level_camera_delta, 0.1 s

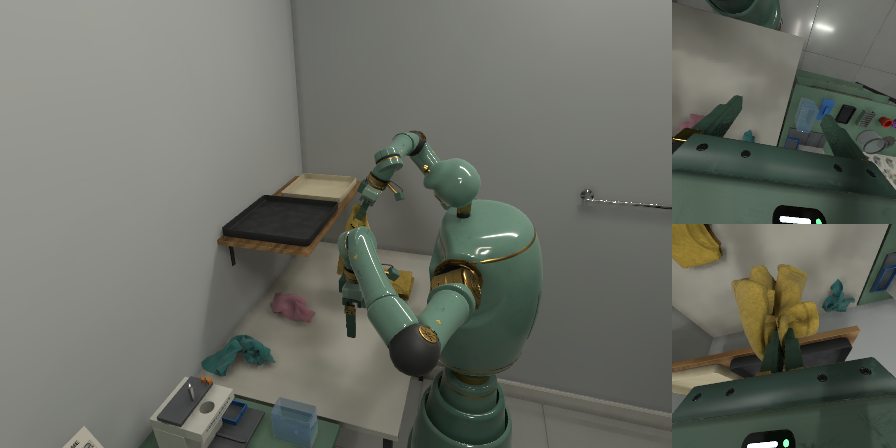R 61 566 1241, -41 91 12, -31 -1 -95, 5. L 35 672 850, 0 100 0, -32 0 -95, 110. Base. Camera 1010, -1 43 90, 100 3 0

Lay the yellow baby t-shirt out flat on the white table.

R500501500501503499495 L499500502502503501500 B500500500
